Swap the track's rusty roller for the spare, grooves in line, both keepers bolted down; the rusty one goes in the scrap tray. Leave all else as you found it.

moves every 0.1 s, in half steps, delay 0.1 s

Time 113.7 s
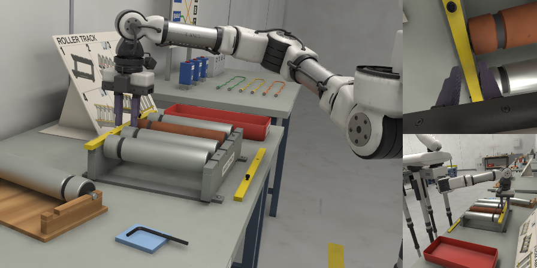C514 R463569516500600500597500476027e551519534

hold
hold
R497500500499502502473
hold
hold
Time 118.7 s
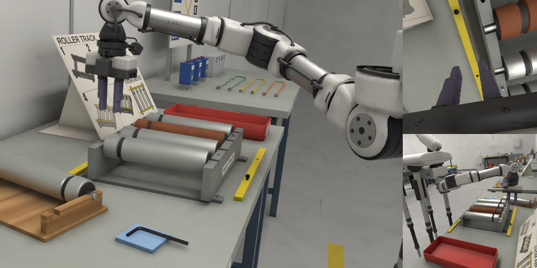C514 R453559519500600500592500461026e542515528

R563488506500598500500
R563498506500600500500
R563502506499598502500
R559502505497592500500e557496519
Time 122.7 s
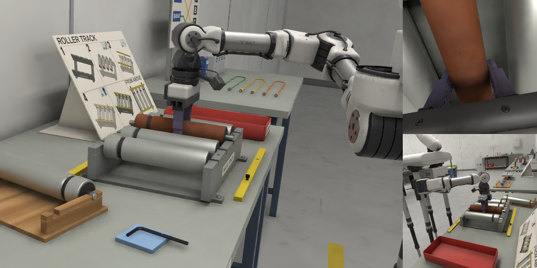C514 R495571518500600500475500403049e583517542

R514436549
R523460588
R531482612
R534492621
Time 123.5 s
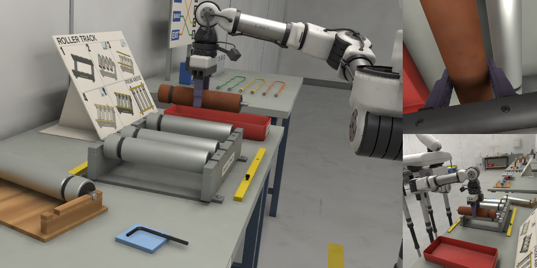C514 R506559557500600499475499403049e594516541

R536496622
R534498621
R531498615503500500500
R529498605
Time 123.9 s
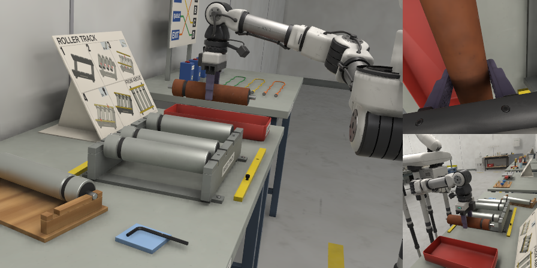C514 R514559583500600499475499403049e593518542

R525502592
R522510579
R515524560
R509534539
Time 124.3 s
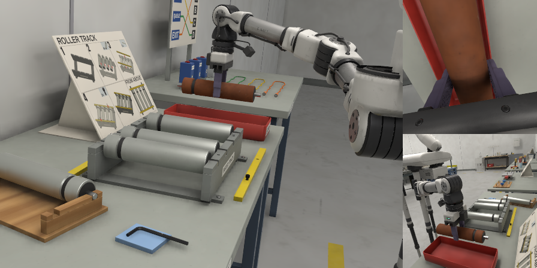C514 R519562602500600499475499403049e586520542

R503536521
R499530507
R499516502
hold
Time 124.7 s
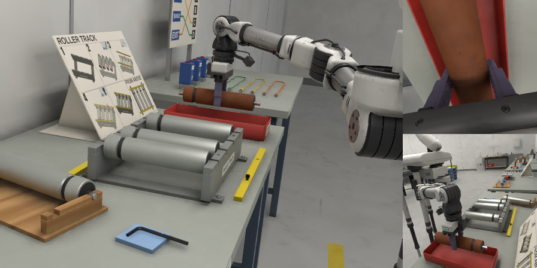C514 R520569606500600500475500403049e584524543

hold
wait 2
R501518498
R503538497
R503552497
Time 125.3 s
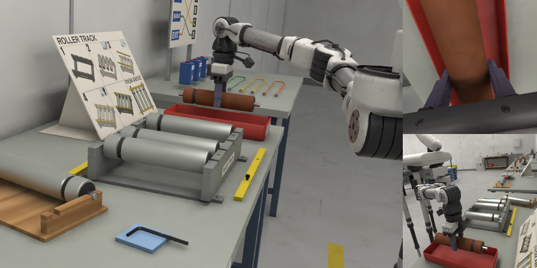C514 R520571606500600500475500403049e585525543

R501552498501498498500
R502546501
R500536500500500500500
R500526500
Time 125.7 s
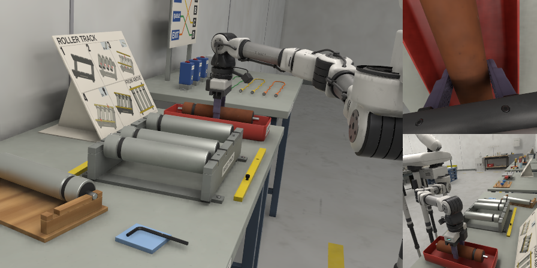C514 R520582606501600500476501403049e587530544

R500518500
R500506500
hold
hold
R500502500500500500514
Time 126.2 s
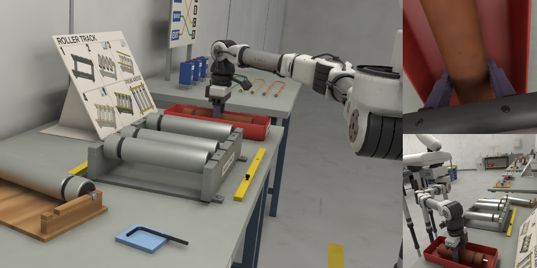C514 R520586606500600500475500403049e587532545

R500502500500500500513
hold
hold
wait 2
R500486500
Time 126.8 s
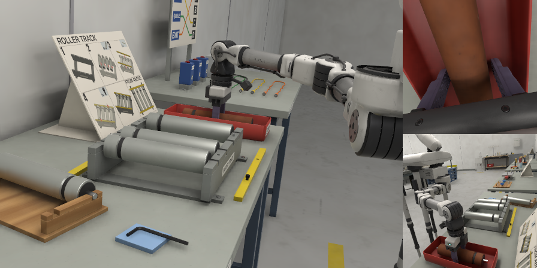C514 R520587606500600500475500403062e587532545

R500464500
R500438500
R500416497
R495402488500494500500
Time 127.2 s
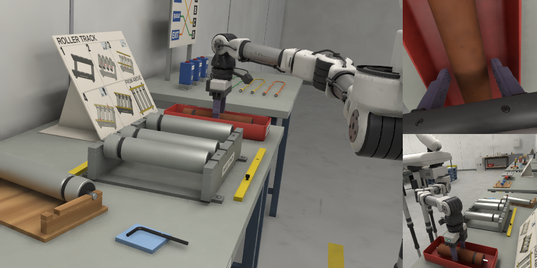C514 R520580606500600500475500403062e586529544

R486394470500484500500
R474414441500470500500
R460454408498452499500
R451490388498442499500
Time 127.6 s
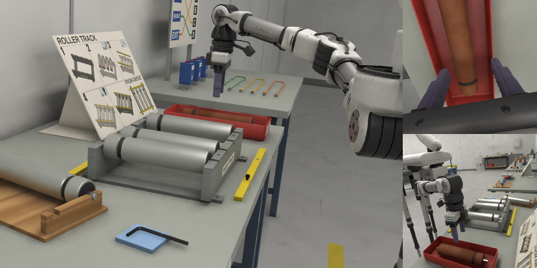C514 R517559599500600501487501401062e586519542

R446504381498438499500
R446506381497438500500e500510503
R446506381497438500500
R446508381498438499500
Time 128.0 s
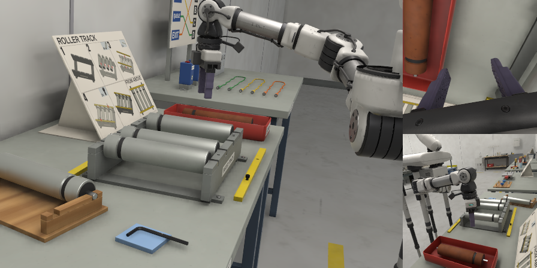C514 R507558575500600501531501405062e589518542

R446508378498436499500
R446506378497436500500
R447506379497438500500
R446506381500438500500
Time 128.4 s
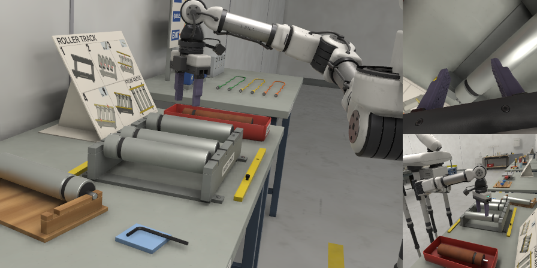C514 R495559549500600500571500429062e583519542

R446506381500438500500
R446506381498438499500
R449506381498438499500
R449504381499438502500
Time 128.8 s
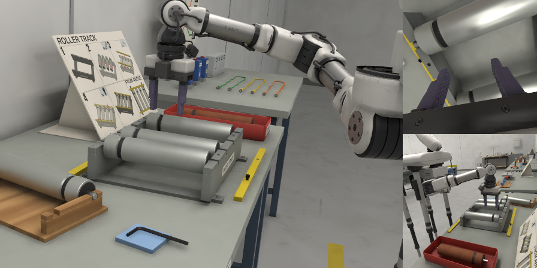C514 R484560524500600501595500468062e570520541

R446504381499440502500
R446504381498440499500
R446506381498438499500
R449506381500438500500
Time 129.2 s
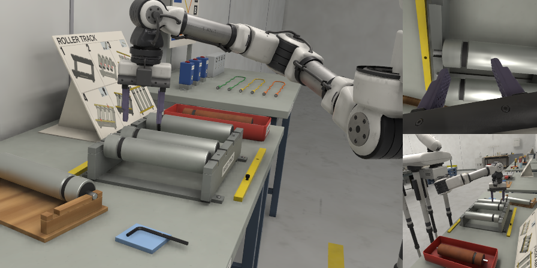C514 R472561499500600500599500513062e553520535

R449506384500438500500
R449504386499440502500
R451504393499446502500
R458504404500450500500
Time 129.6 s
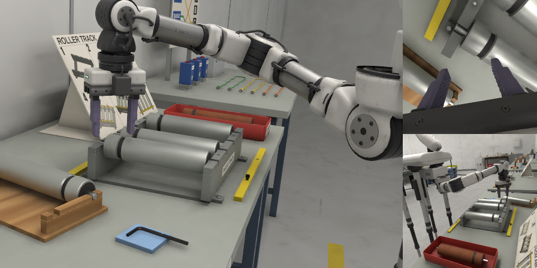C514 R461562474501600500583499556062e534521524

R463502414500456500500
R468502426499462502500
R472502440499468502500
R476502451502474501500
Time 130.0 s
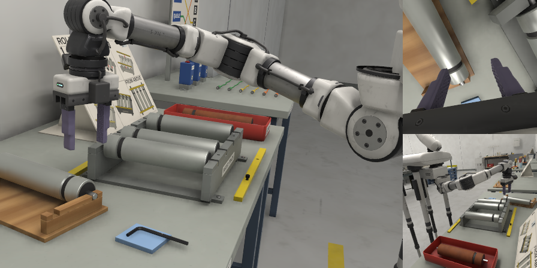C514 R453563455501600500560500580062e521522512

R481502460502480501500
R491500474499486502500
R496500489
hold
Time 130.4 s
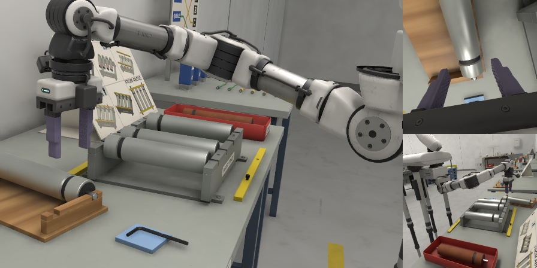C514 R449563446500600500546500589062e516522505

hold
hold
R485506508500500500506
R467514517501502498500
R450522525
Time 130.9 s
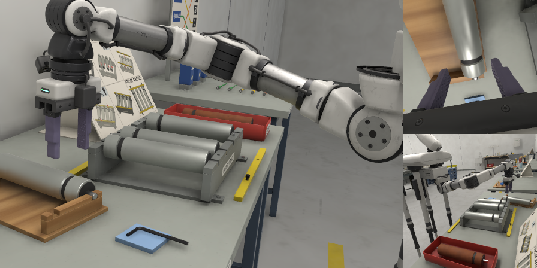C514 R448563447500600500546500589062e515522504

R440530531
R444544529500502503500
R458556522
R477560512
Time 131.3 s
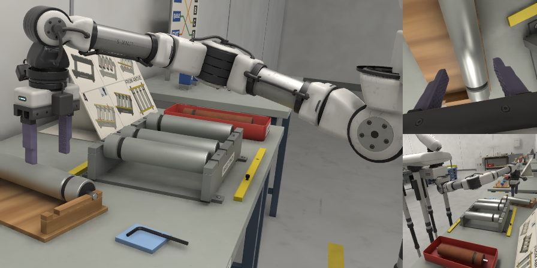C514 R437570452501600500547500588068e512526500

R492556504500500500500
R500546500
R500534500
R500518500
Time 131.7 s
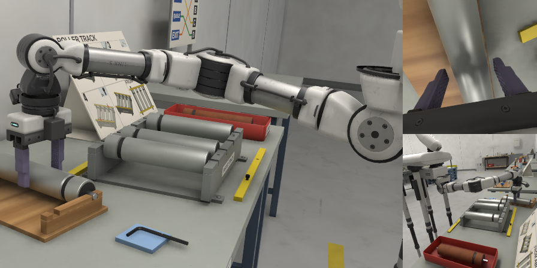C514 R434582454501600500548500588068e511532500

hold
hold
R500500500500500500460
R500500500500500500460
R500500500500500500460
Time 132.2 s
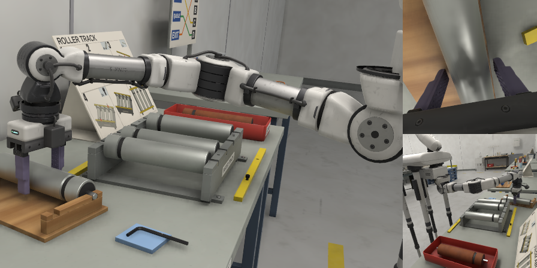C514 R434584454500600500548500588068e511533500

R500500500500500500460
R500500500500500500460
R500500500500500500490
R500496500500500500490
R500482500500500500490
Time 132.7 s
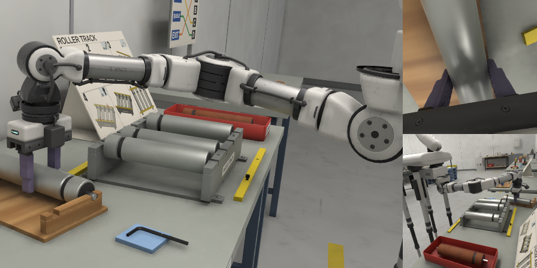C514 R434584454500600500548500588049e511533500

R500462500
R500436500499500502500
R502418501499502502500
R509404508500512500500
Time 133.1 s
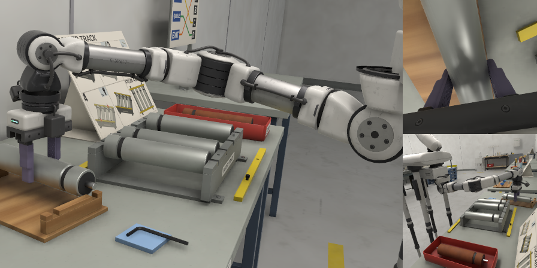C514 R434577454500600500548500588049e511529500

R519404518500524500500
R533434533500542500500
R543470545500556500500
R547492550500564500500
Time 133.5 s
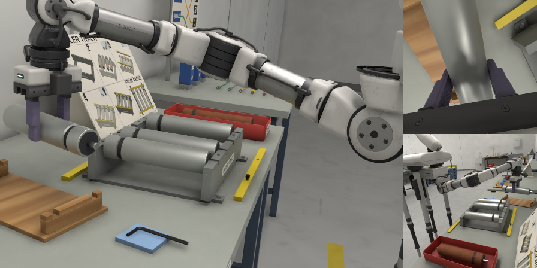C514 R438560458500600500563500578049e514520502

R548496551500564500500
R550498550498564499500e546502554
R548500551498564499500
R548500551498566499500
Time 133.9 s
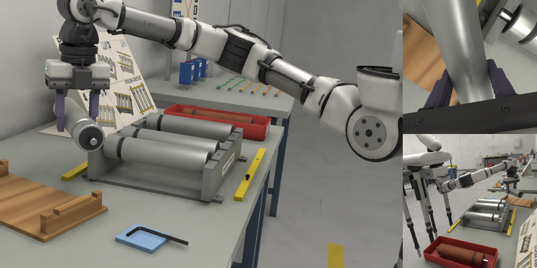C514 R448559468499600500591500541049e524519514

R548496551500566500500
R550496550500564500500
R550498550500564500500
R548498551500564500500
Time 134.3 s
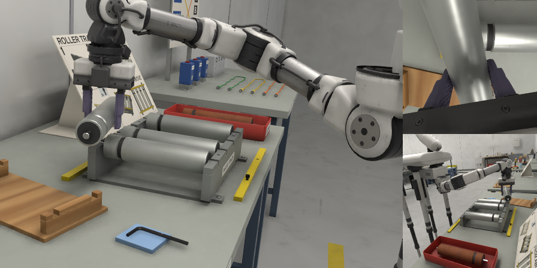C514 R458559479500600500600500493049e535518524

R548498551500564500500
R548498551498566499500
R550498550498566499500
R548496551500564500500
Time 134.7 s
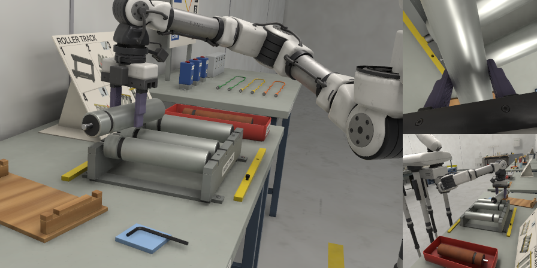C514 R469559490500600500585500447049e548515531

R548496551500564500500
R548496551500564500500
R548498551500564500500
R548498549500564500500
